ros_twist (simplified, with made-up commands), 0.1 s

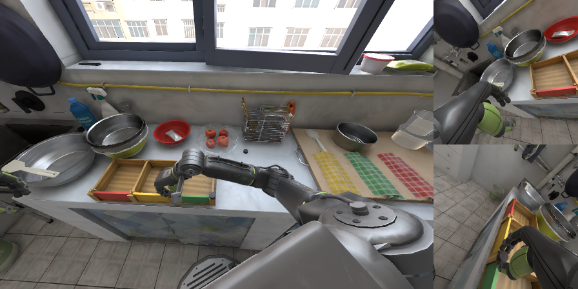R 409 20 85, 1 1 -100, 54 84 2, 20, tips 15 27 125, 24 62 126, 6 63 126, -10 41 60, -22 40 54. L 464 373 242, 0 0 -100, -100 -3 0, 34, tips 15 -22 125, 24 -71 126, 6 -71 126, -10 -40 66, -21 -39 60. Base. Head -25 45. Camera 97 -32 614, 64 -30 -71, -42 -91 0

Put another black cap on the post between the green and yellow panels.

right_twist: {linear: {x: -0.002, y: -0.002, z: 0.007}, angular: {x: 0.00, y: 0.00, z: 0.00}}
right_gripper: {position: 0.005}
right_thumb: {thumb_x: 0.000, thumb_y: 0.000, thumb_z: 0.000}
right_index: {index_x: 0.000, index_y: 0.000, index_z: 0.000}
right_middle: {middle_x: 0.000, middle_y: 0.000, middle_z: 0.000}
right_ring: {ring_x: 0.000, ring_y: 0.000, ring_z: 0.000}
right_little: {little_x: 0.000, little_y: 0.000, little_z: 0.000}
left_twist: {linear: {x: 0.000, y: 0.000, z: 0.000}, angular: {x: 0.00, y: 0.00, z: 0.00}}
left_gripper: {position: 0.034}
left_thumb: {thumb_x: 0.000, thumb_y: 0.000, thumb_z: 0.000}
left_index: {index_x: 0.000, index_y: 0.000, index_z: 0.000}
left_middle: {middle_x: 0.000, middle_y: 0.000, middle_z: 0.000}
left_ring: {ring_x: 0.000, ring_y: 0.000, ring_z: 0.000}
left_little: {little_x: 0.000, little_y: 0.000, little_z: 0.000}
cmd_vel: {linear: {x: 0.000, y: 0.000}, angular: {z: 0.00}}
head: {pan: 0.00, tilt: 0.00}
